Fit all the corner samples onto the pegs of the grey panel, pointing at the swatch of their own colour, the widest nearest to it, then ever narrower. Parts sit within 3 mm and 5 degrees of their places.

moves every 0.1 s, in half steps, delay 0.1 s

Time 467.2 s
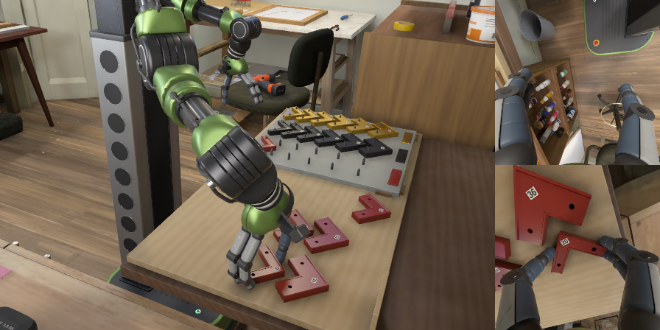C528 R513622389500600500428500430068t500458646i512541647m488545647e465555454 L499624593520596481424527559126t500575645i512426647m488426647e434544642

R505436552500502500500
R510446584
R513466611500502500500
R514486632
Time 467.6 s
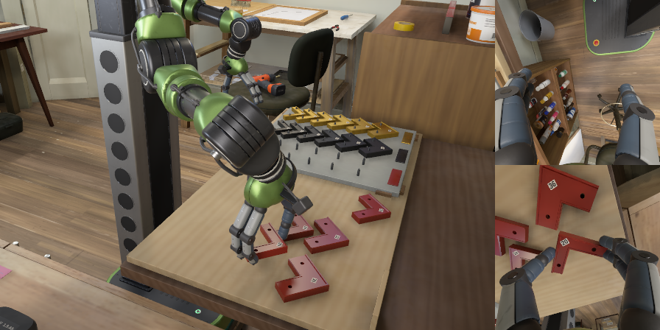C528 R514613395500600500428500431067t500458645i512540647m488545647e464560461 L499624593520596481424527559126t500575645i512426647m488426647e434544642

R513498640
R513502640
R514502639502502499500
R515502636
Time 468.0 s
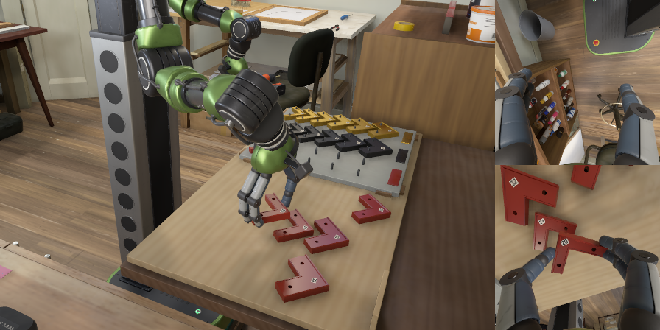C528 R517612418500600499427499431067t500458645i512540647m488545647e459567478 L499624594520596481424527559126t500575645i512426647m488426647e434544642

R513500637
R512498635
R511496634500502500500
R511498634
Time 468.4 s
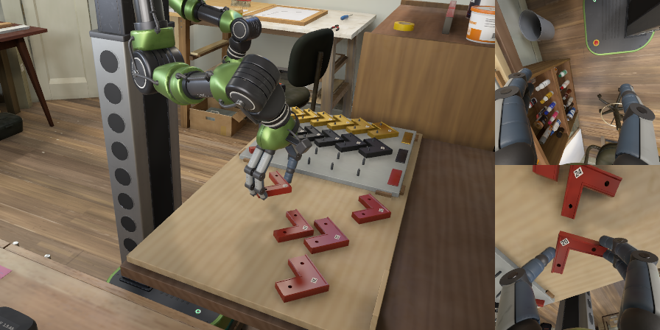C528 R519612441500600499427500432067t500458645i512540647m488545647e451571494 L499624594520596481424527559126t500575645i512426647m488426647e434544642

R512498635
R511500634
R510500632
R510500632502502499500
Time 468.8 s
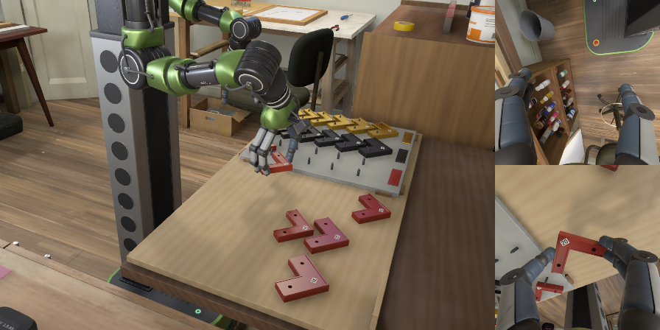C528 R522611464500600499426499433067t500458645i512540647m488545647e442572504 L499625594520596481424527559126t500575645i512426647m488426647e434544642

R508500633
R509500623
R508504607
R508508581
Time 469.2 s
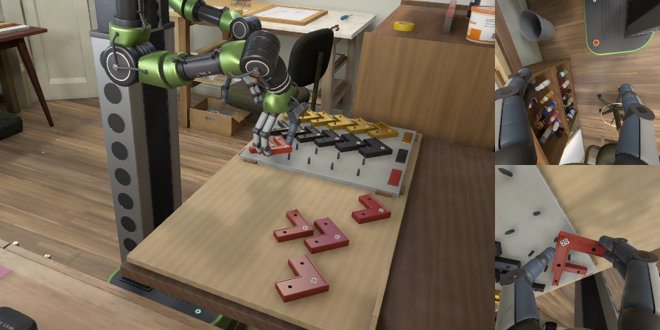C528 R523611486500600499426499433067t500458645i512540647m488545647e432571508 L499625594520596481424527559126t500575645i512426647m488426647e434544642

R507512555
R504510528
R502506513
hold
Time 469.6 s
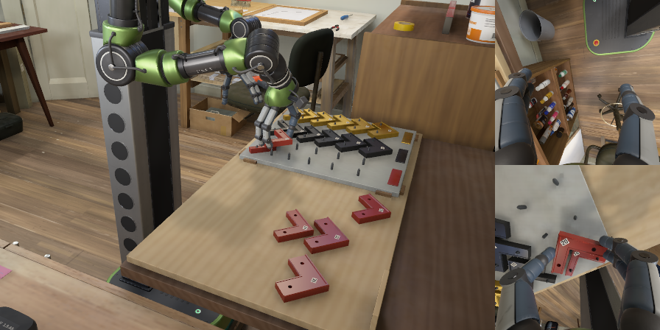C528 R525613497500600499426499433067t500458645i512540647m488545647e429571507 L499625594520596481424527559126t500575645i512426647m488426647e434544642

R500500500502500499500
hold
hold
hold
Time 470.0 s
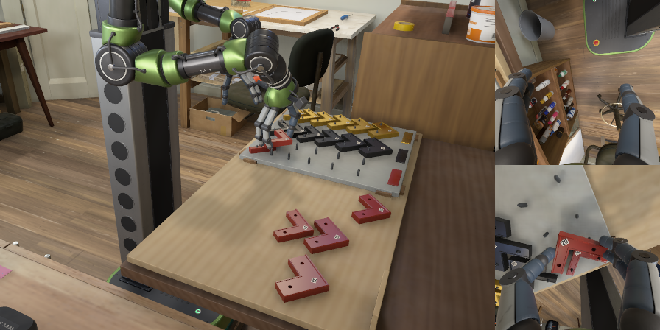C528 R525613498500600500426500433067t500458645i512540647m488545647e429571507 L499624594520596481424527559126t500575645i512426647m488426647e434544642

hold
hold
R502500499
R501502497
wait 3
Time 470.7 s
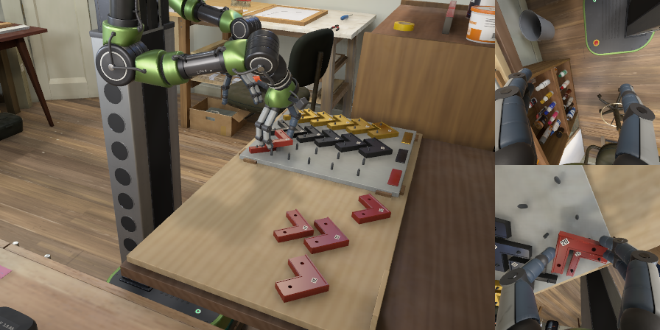C528 R525614497500600500426500433067t500458645i512540647m488545647e429571507 L499624594520596481424527559126t500575645i512426647m488426647e434544642

R501502502
R502504503500498500500
R502510503
R501516502
R500522500
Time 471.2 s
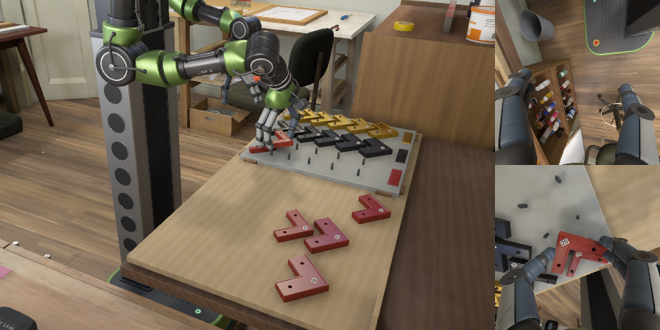C528 R525614498500600500426500433067t500458645i512540647m488545647e429571507 L499624594520596481424527559126t500575645i512426647m488426647e434544642

R500526500
R499526498
R499524498
R499516498
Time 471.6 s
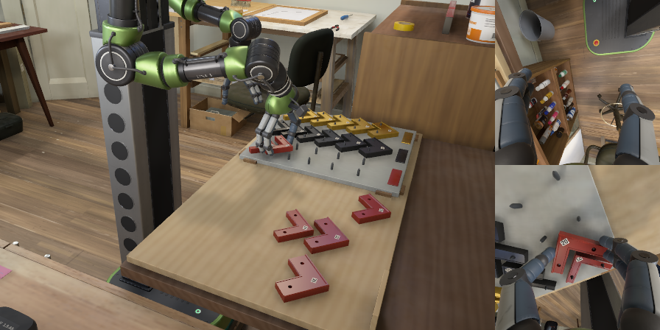C528 R525618498500600500426500433067t500458645i512540647m488545647e429571507 L499624594520596481424527559126t500575645i512426647m488426647e434544642

hold
Rm500493500
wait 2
R500502500t500503500i500499500m500496500
R500500500t500499500i500499500m500499500
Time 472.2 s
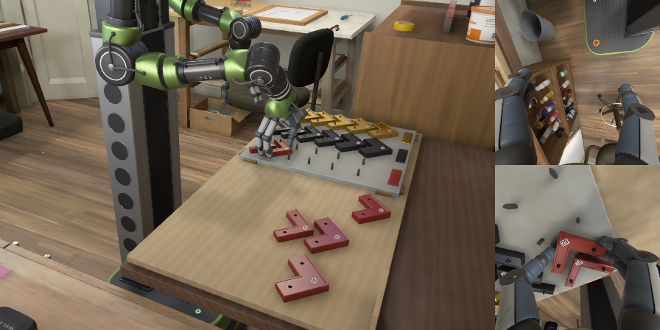C528 R525620498500600499426500433068t500458645i512540647m488545647e429571507 L499625594520596481424527559126t500575645i512426647m488426647e434544642

R500496500t500498500i500502500m500502500
R500490500t500497500i500503500m500503500
R499478498t500497500i500505500m500504500
R500470493t500492500i500510500m500507500
R500462464t500492500
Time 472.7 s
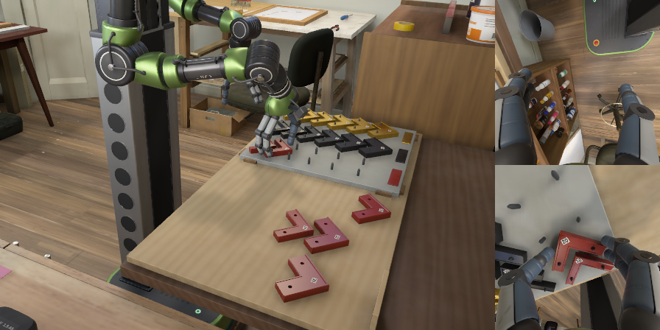C528 R525618498500600500426500433075t500455645i512544647m488549647e429571507 L499624594520596481424527559126t500575645i512426647m488426647e434544642

R505460427500498500500m500502500
R505470391m500499500
R508484370
R507494361
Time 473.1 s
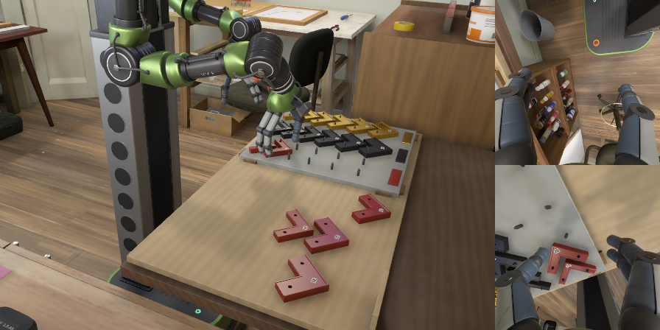C528 R526612485501600500427500432087t500448645i512551647m488552647e433571507 L499624594520596481424527559126t500575645i512426647m488426647e434544642

R510498358498498501500
R509500356
R506500355498498501500
R504498356498498501500
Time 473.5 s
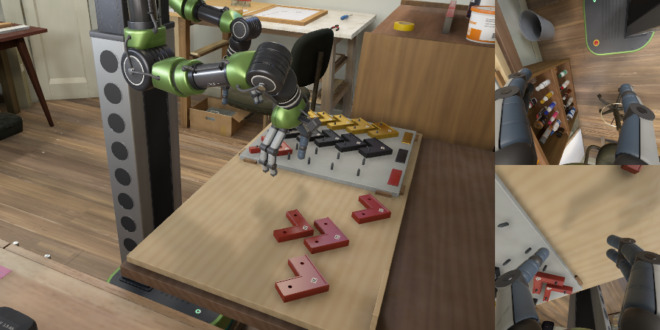C528 R527612461501600500427501431087t500447645i512551647m488552647e445572501 L499624594520596481424527559126t500575645i512426647m488426647e434544642

R502496357498498501500
R502496360
R503498362498498501500
R503504374
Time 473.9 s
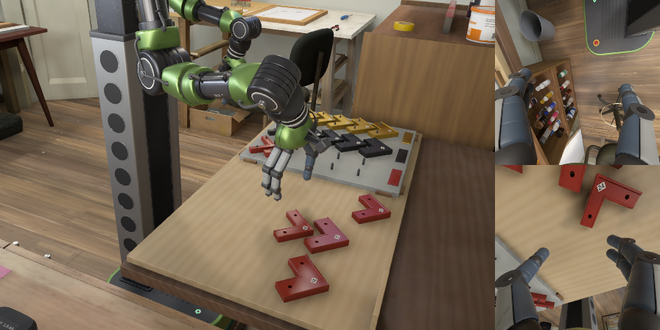C528 R528612437500600500428500431087t500447645i512551647m488552647e456570489 L499624594520596481424527559126t500575645i512426647m488426647e434544642

R503512391
R500522423
R501526454
R500520481
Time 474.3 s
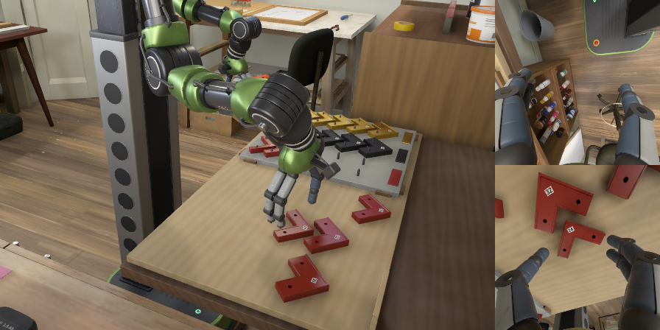C528 R528615419500600500428500430087t500447645i512551647m488552647e464566476 L499624593520596481424527559126t500575645i512426647m488426647e434544642

hold
R498502501499498498500
hold
hold
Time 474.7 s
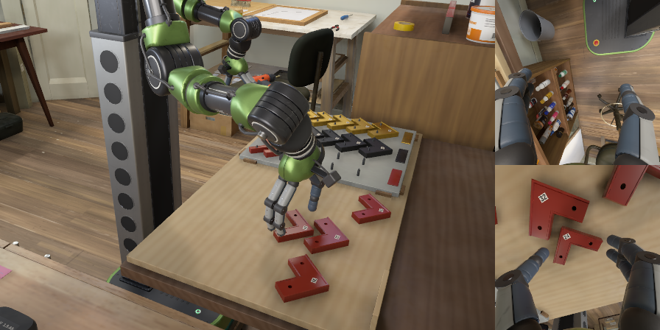C528 R529617417500600500429500430087t500447645i512551647m488552647e465565474 L499624594520596481424527559126t500575645i512426647m488426647e434544642

hold
R498506501
R498514501
R497524502
R498530501
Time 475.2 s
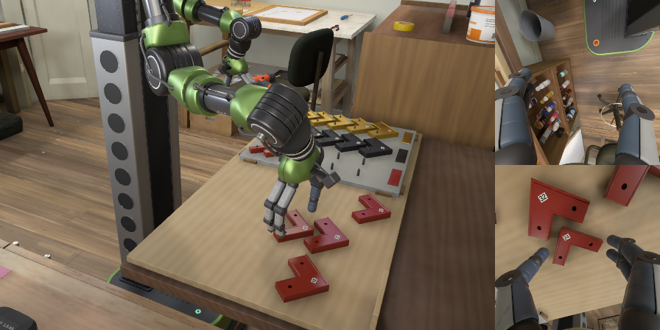C528 R528618417500600500429500429087t500447645i512551647m488552647e464565474 L499624594520596481424527559126t500575645i512426647m488426647e434544642

R498528501500502500500
R500520500
R498510501
hold
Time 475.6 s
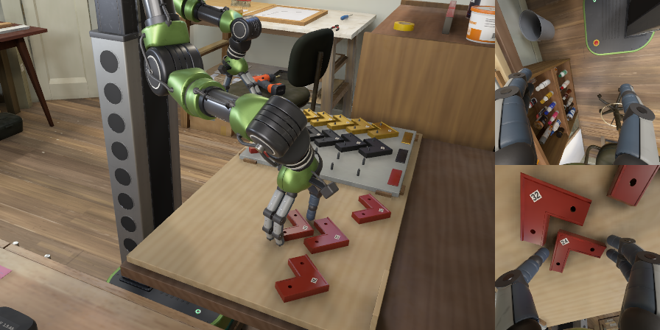C528 R528622417500600500429500430087t500447645i512551647m488552647e464565474 L499624594520596481424527559126t500575645i512426647m488426647e434544642

hold
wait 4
R498498504
hold
hold
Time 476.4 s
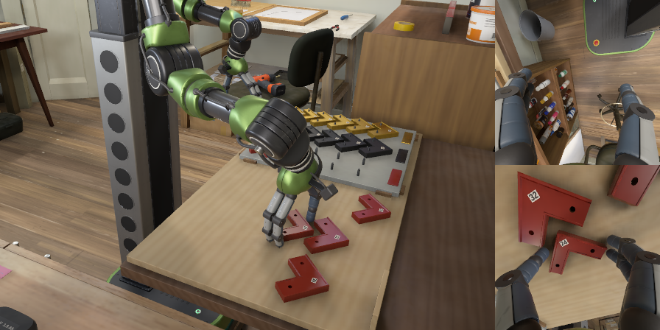C528 R528623417500600500428500430087t500447645i512551647m488552647e464565475 L499624594520596481424527559126t500575645i512426647m488426647e434544642

hold
R498500501t500505500i500496500m500496500
R498502501t500511500i500489500m500489500
Rt500502500i500499500m500499500
Rt500506500i500496500m500496500
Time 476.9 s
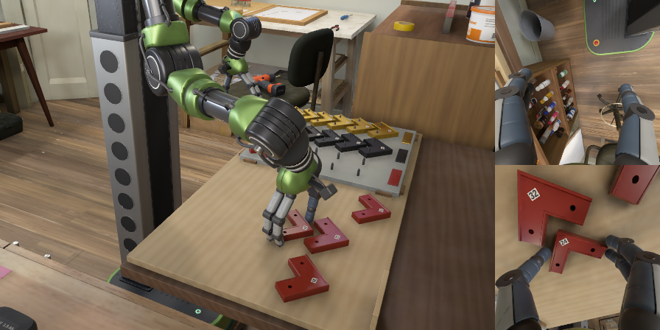C528 R528623418500600500428500430078t500452645i512547647m488548647e464565475 L499624594520596481424527559126t500575645i512426647m488426647e434544642

Rt500507500i500495500m500494500
Rt500508500
Rt500507500i500494500m500492500
Rm500491500
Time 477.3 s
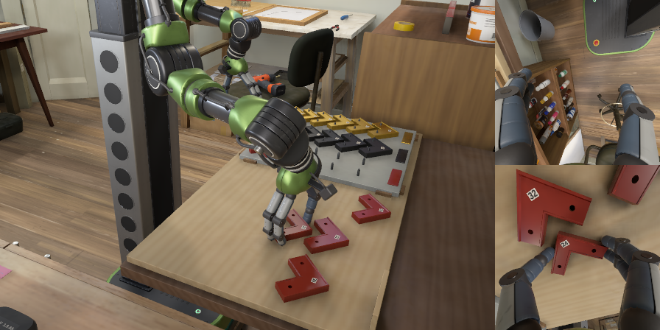C528 R528623418500600500428500430070t500458646i512542647m488547647e464565475 L499624594520596481424527559126t500575645i512426647m488426647e434544642

Ri500495500
R499498503m500490500
R499482503
R499464506
R501442523
R501434549
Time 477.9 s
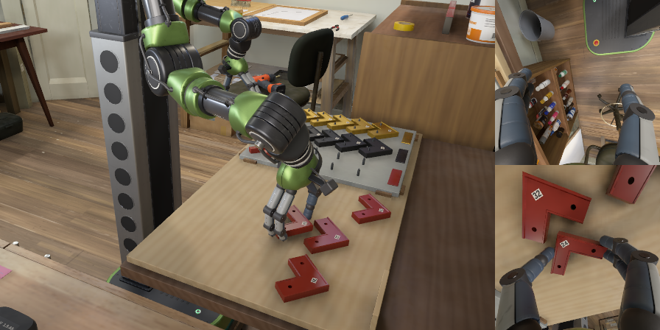C528 R528620418500600500428500430069t500457646i512541647m488546647e464565475 L499624594520596481424527559126t500575645i512426647m488426647e434544642

R507444584500502500500
R510464610
R513484630500504500500
R513494637
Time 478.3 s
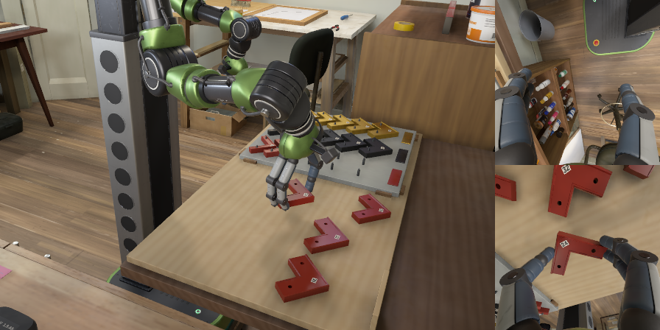C528 R530611432500600499428500431069t500457646i512541647m488546647e461568482 L499624594520596481424527559126t500575645i512426647m488426647e434544642

R511498638
R511500638502502499500
R513498637
R513496637503504501500
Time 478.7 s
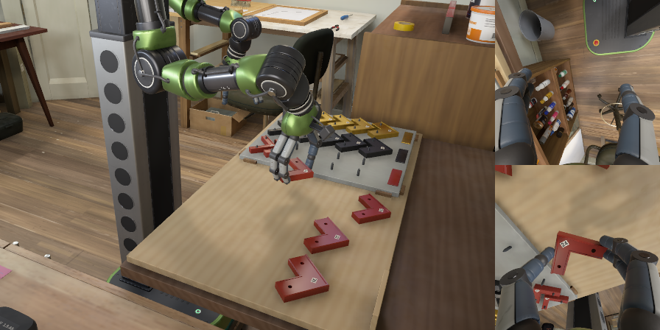C528 R532611456500600499427499432069t500457646i512541647m488546647e453571495 L499625594520596481424527559126t500575645i512426647m488426647e434544642

R515494636
R513496633
R510502622502502499500
R507506605
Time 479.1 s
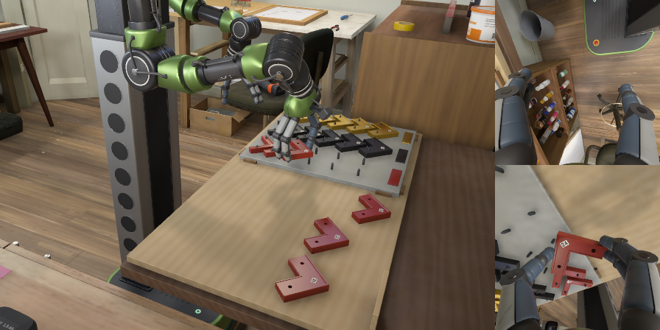C528 R535610479499600499426499433069t500457646i512541647m488546647e446572502 L499625594520596481424527559126t500575645i512426647m488426647e434544642

R505512578502502499500
R503514553
R503510527
R500506512
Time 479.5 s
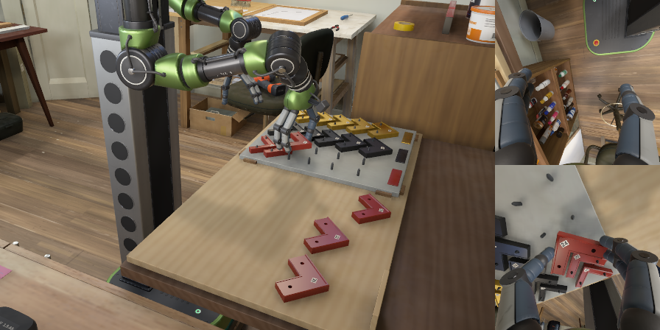C528 R536612492500600500425500434069t500457646i512541647m488546647e441572504 L499625594520596481424527559126t500575645i512426647m488426647e434544642

hold
hold
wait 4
R501500497
hold
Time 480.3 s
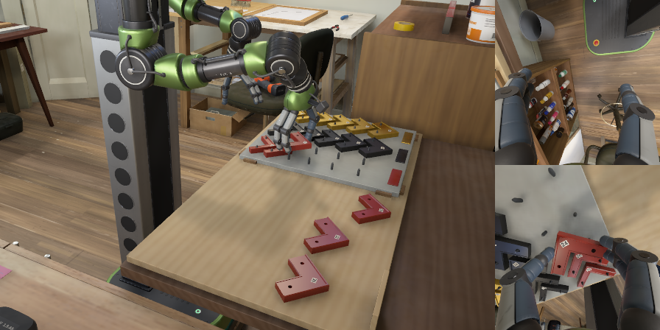C528 R536613492500600500425500434069t500457646i512541647m488546647e441572504 L499625594520596481424527559126t500575645i512426647m488426647e434544642

hold
hold
R500504500
R499508503
R499514503
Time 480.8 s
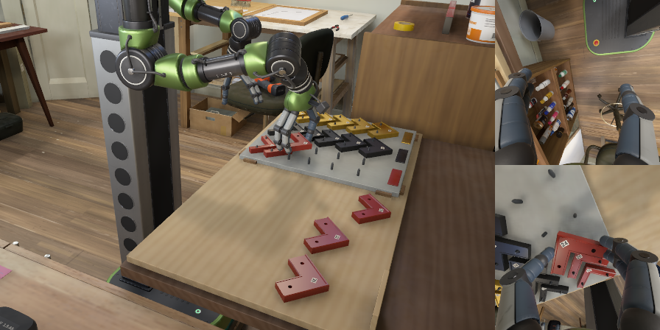C528 R536613492500600500425500434069t500457646i512541647m488546647e441572504 L499625594520596481424527559126t500575645i512426647m488426647e434544642

R498518501
R500524500
R500526500
R500526500
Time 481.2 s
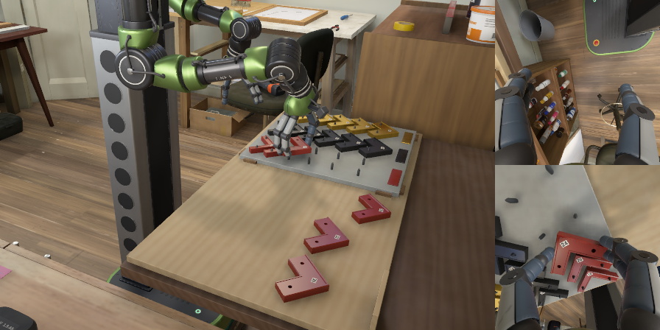C528 R536617492500600500425500434069t500457646i512541647m488546647e441572504 L499625594520596481424527559126t500575645i512426647m488426647e434544642

R500524500
hold
hold
Rt500507499m500493499
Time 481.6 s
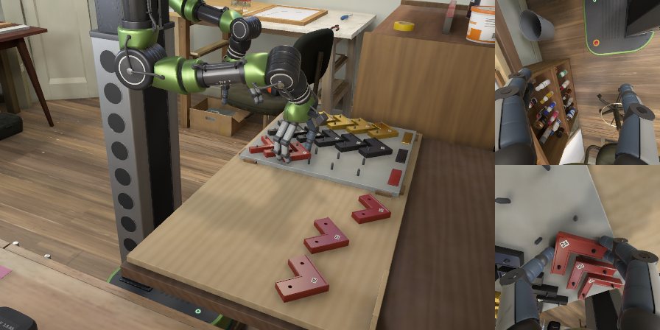C528 R536620492500600500425500434069t500457646i512541647m488546647e440572504 L499624594520596481424527559126t500575645i512426647m488426647e434544642

Rm500492499
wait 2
Rt500503500i500499500m500496500
R498498501t500500501i500499500m500500501
R498494501t500498500i500502500m500501500
